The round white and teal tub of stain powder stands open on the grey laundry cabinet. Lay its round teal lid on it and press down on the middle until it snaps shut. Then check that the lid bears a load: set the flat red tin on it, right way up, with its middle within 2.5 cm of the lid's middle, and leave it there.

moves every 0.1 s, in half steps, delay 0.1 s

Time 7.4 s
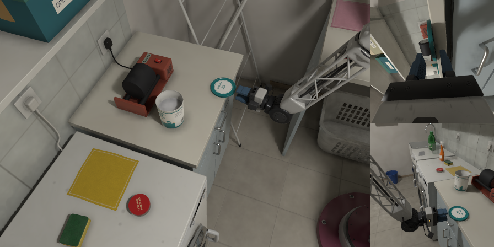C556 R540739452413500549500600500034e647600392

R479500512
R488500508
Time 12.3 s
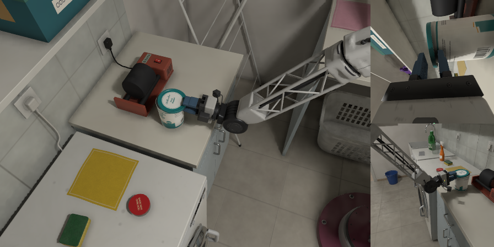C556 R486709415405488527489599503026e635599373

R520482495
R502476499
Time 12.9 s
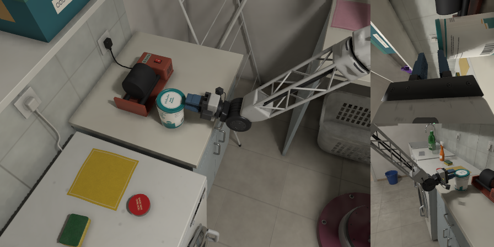C556 R488705415405488527489599503026e638597372

R490500502
hold
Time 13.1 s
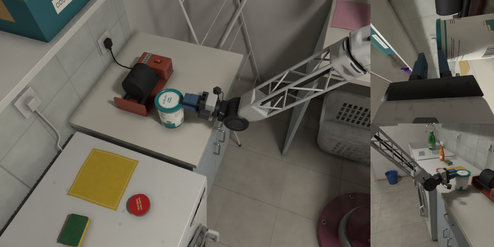C556 R486705415405488527489599503026e637597373

hold
R506492499499500494474
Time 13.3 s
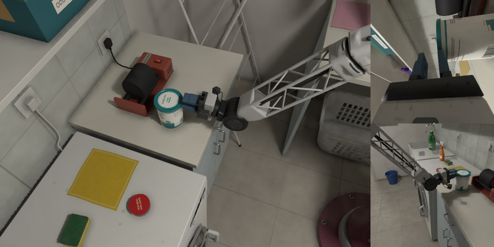C556 R485705415405488527489599503026e637597373

R510484498497500488500
R506474499492500479500
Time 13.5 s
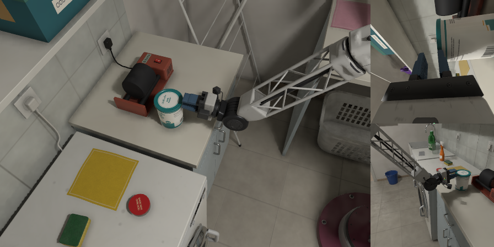C556 R486704415404490527491600503026e638597373

R498474501490500469500
R490484502489500463500
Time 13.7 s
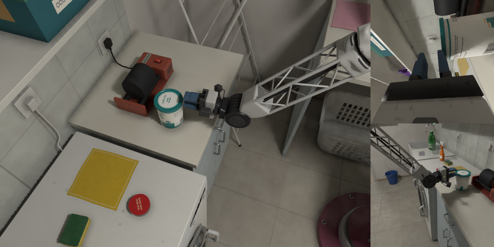C556 R487702415404497528497600500019e642593371

R484496503489500463500
R479502503489500463500
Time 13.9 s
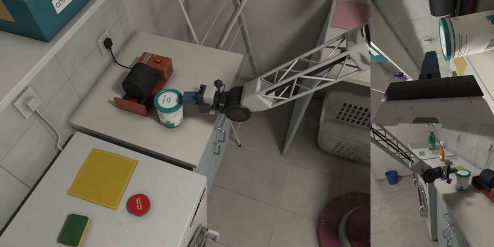C556 R486700416404511527510599496000e645590370

R480502505489500463500
R480500505489500463500
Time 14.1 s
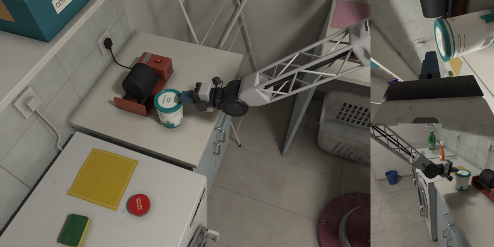C556 R483700416407525527524597493000e646588370

R482502504489500463500
R483502506489500463500
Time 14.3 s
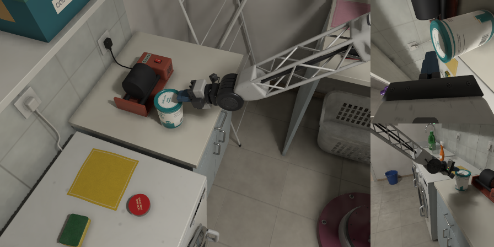C556 R481700416411538526537592489000e646587370

R483500506488498461500
R483500506489498463500e477496508
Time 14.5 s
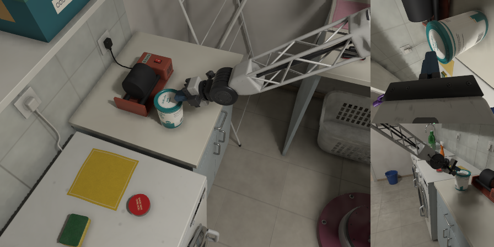C556 R479701417417551524549586485000e645587370

R485502505489500463500
R486504504489500463500
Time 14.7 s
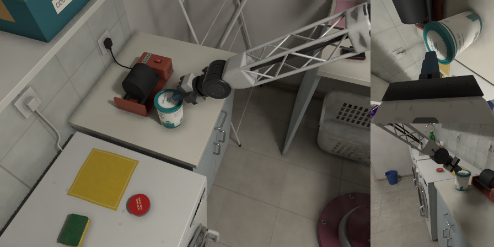C556 R477700418425563521560578483000e643586371

R489502505489500463500
R487502506489500463500
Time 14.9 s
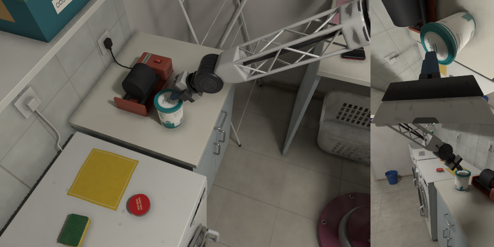C556 R476701418435573519571568480000e640587372

R485502505489500463500
R485500505489500463500
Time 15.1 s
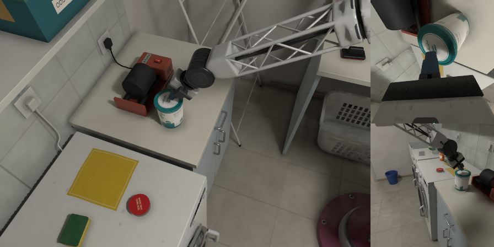C556 R475701419445582515579557477000e636589373

R486502504489500463500
R488506503489500463500
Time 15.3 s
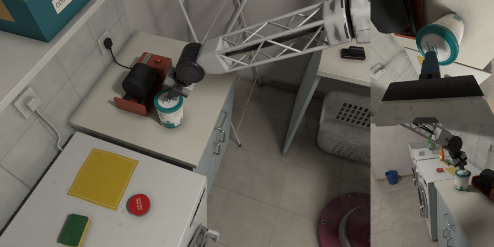C556 R473701419457590512586544475000e632592374

R492510502489500463500
R494512501489500463500
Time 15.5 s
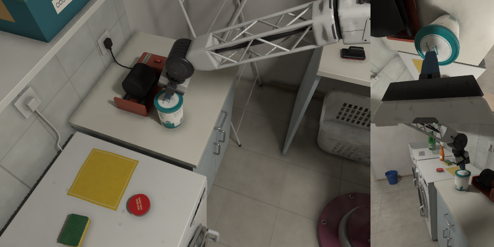C556 R472702420470595508591531474000e627596376

R496516502490500465500
R498514501493500470500
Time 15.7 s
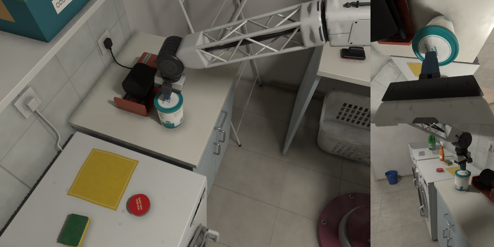C556 R471703420484599504595517473000e621600377

R500510500494500478500
R499506498497500488500
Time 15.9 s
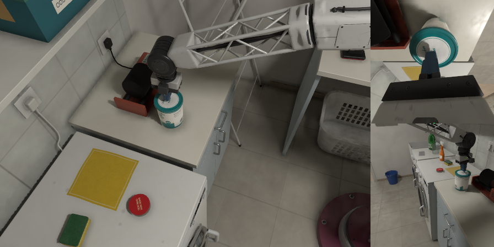C556 R471705420495600502596505473000e617604379

hold
hold
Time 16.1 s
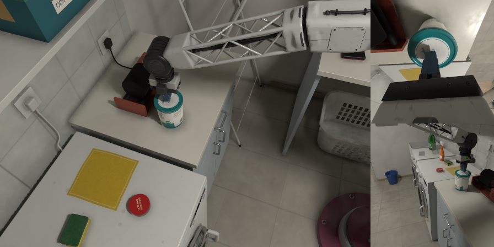C556 R471706420500600500596500472000e614606379

hold
R498512501
R496522500
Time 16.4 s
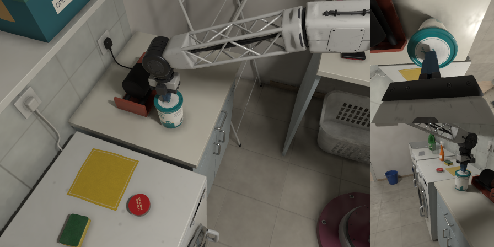C556 R471705420500600500596500472000e614606379

R496526500
R497518499
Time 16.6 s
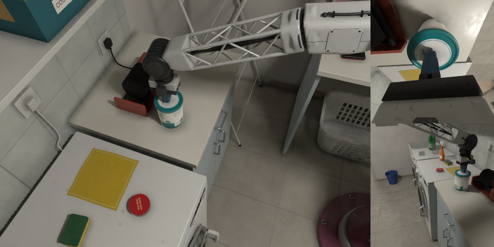C556 R471708420500600500596500472000e613607379

R498524501
R498530501
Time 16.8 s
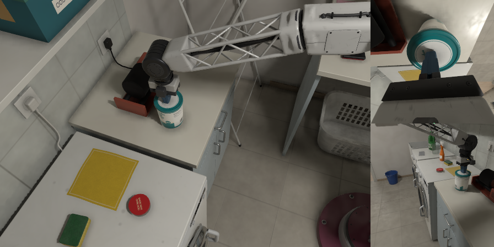C556 R470708420500600500596500472000e613608379

hold
hold
R500500500
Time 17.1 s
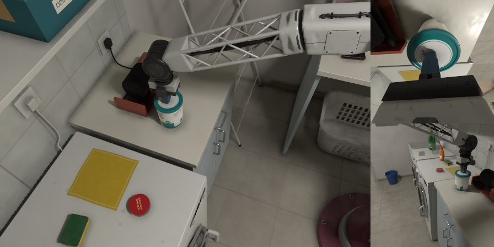C556 R470709420500600500596500473000e613608380

R501472497500500500540
R493456481501500502540
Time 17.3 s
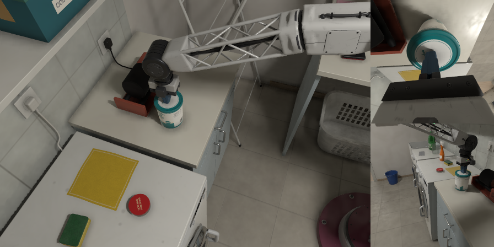C556 R470708420501600500596499473000e613608380

R487458458500500500540
R479486432500500500540
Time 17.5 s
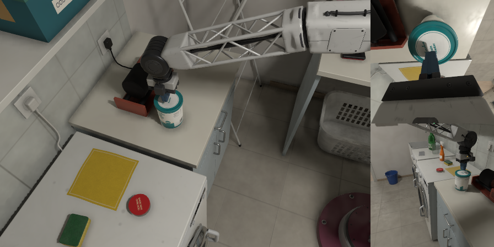C556 R469703417500600500596500473000e614606378

R473508415500500500540
R472522403500500500540
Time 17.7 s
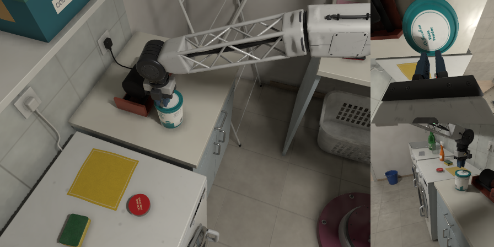C556 R467702409500600500596500472023e614606375

R472524398500500500540
R473526400500500500540
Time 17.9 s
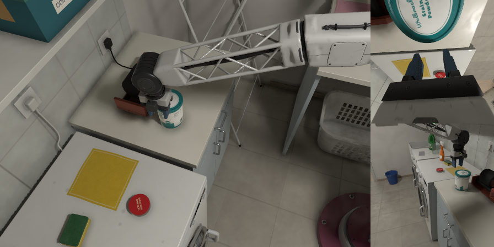C556 R464704398500600500596500473052e611607371

R475532404500500500535
R471536401
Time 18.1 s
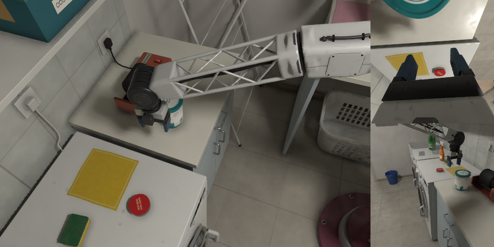C556 R461707387500600501596500472081e609609366

R468538400
R467540401
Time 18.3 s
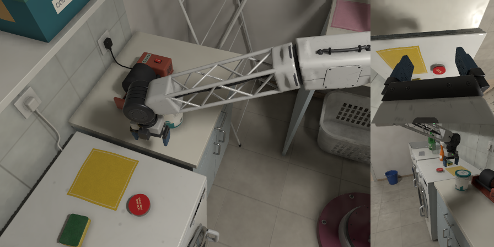C556 R458711376500600501596500472094e607611361

R467538401
R470542399
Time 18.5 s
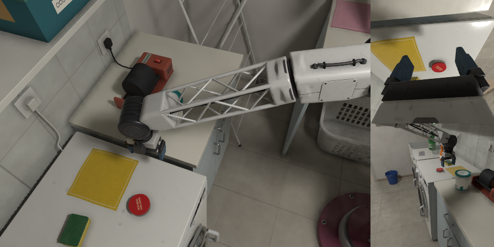C556 R454715366500600501596500472094e603614357

R472538398
R473540396
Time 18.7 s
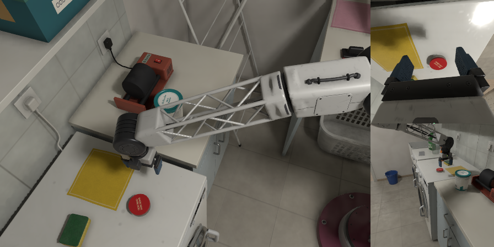C556 R451720354500600501596500473094e600618352

R475542399
R477536418
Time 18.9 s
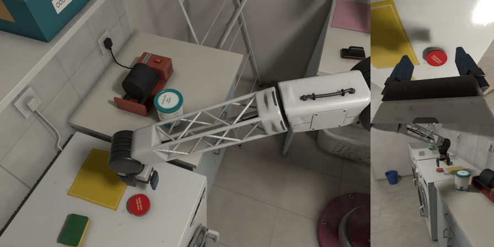C556 R448724343500600501596500472094e597621346

R482530442
R489514472
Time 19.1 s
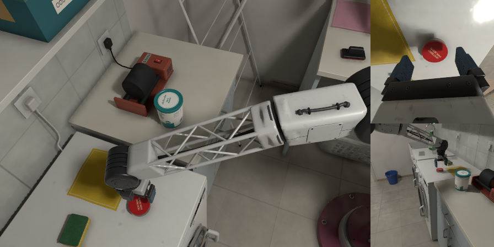C556 R446728335500600501596500472094e594625342

R495504489
hold
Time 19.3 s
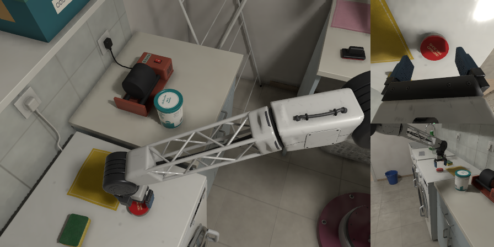C556 R445729333500600501596500473094e593627340

hold
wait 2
R501500502
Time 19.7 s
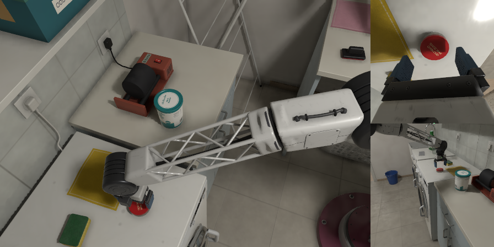C556 R445729333500600500596500473094e593627340

R502500504
hold
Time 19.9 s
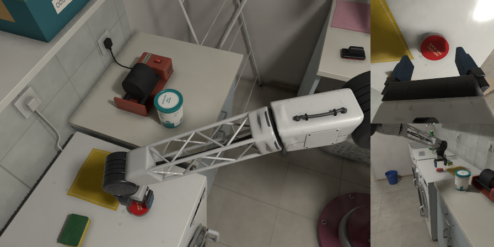C556 R445729333500600500596500472094e593627340

hold
hold
R501528497
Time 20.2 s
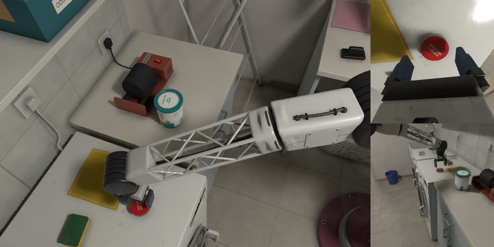C556 R445729333500600500596500472094e593627340

R500554496
R501562497
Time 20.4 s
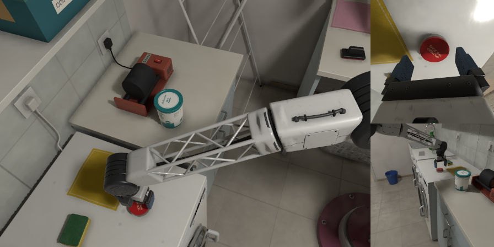C556 R445733333500600500596500473094e593627340

R500544500500500500460
R500528500500500500460
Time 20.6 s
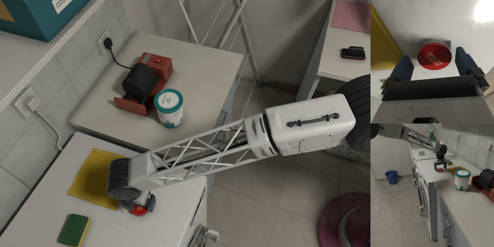C556 R445739333500600500596500473094e591630340

R500514500500500500460
hold
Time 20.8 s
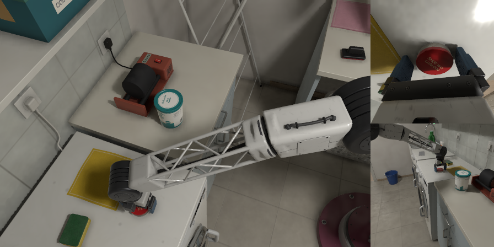C556 R445742333500600500596500473089e590632340

R500502500500500500460
R500500500500500500460
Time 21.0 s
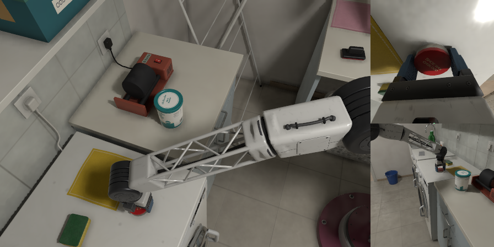C556 R445742333500600500596500473071e590632340

R500500500500500500490
R500500500500500500490
R500500500500500500490
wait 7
R499500498
hold
hold
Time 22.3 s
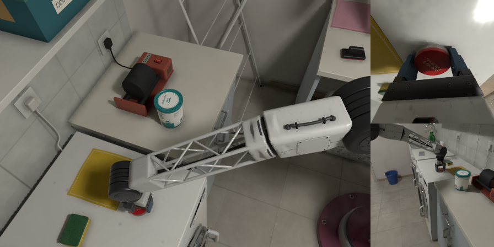C556 R445742332500600500596500473070e590632340

hold
R502476499
R503448501
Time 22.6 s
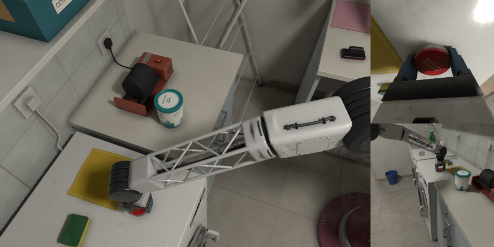C556 R445742332500600500596500473070e590632340

R502426504
R503422507
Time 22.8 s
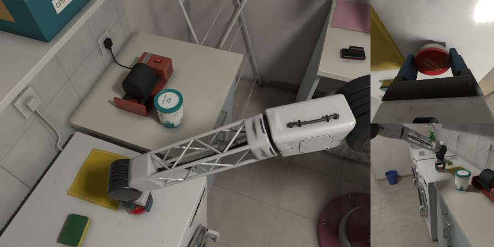C556 R446737332500600500596500473070e591630340

R503432512
R501452513
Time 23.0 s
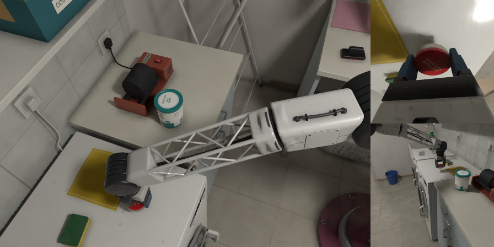C556 R446728333500600500596500473070e594626340

R502476508
hold
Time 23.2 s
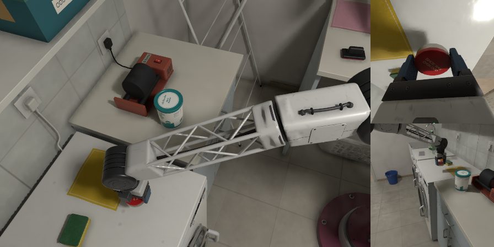C556 R446723335500600500596500472070e595624341

hold
hold
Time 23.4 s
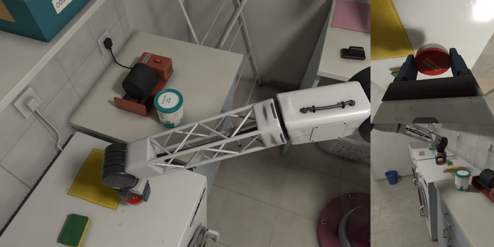C556 R446722335500600500596500473070e595624341

R508486527
R518472558
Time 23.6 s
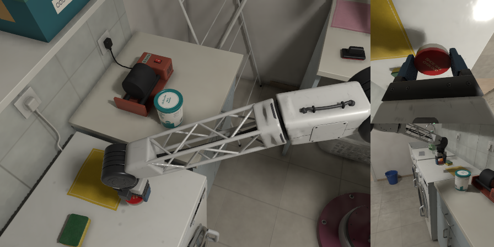C556 R446722335500600500596500473070e595624341

R522458580
R525456590
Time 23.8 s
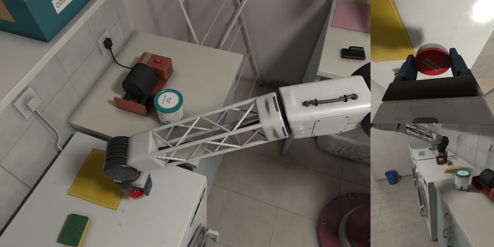C556 R448719341500600500596500473070e597621344

R529452595
R533458597
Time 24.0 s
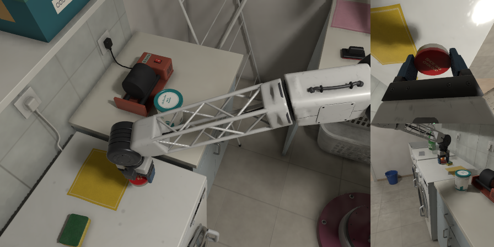C556 R451714350500600500596500473070e600617348

R529456595
R525456595
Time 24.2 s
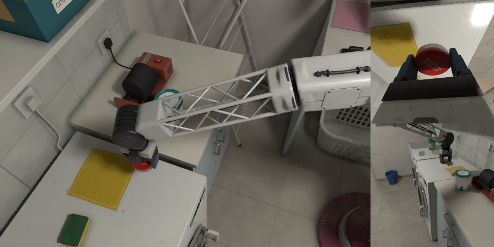C556 R454710361500600500596500473070e604613353

R524460597
R526468598
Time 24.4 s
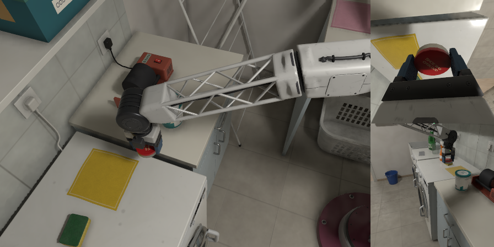C556 R457705371500600500596500473070e607611358

R529478599
R531484598
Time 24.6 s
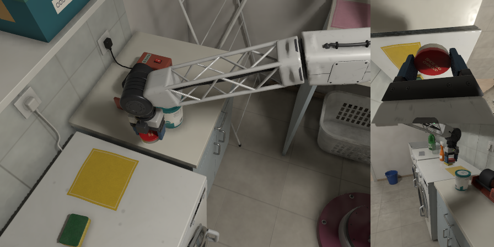C556 R460701382500600500596500473070e609609362

R531494603
R531500607
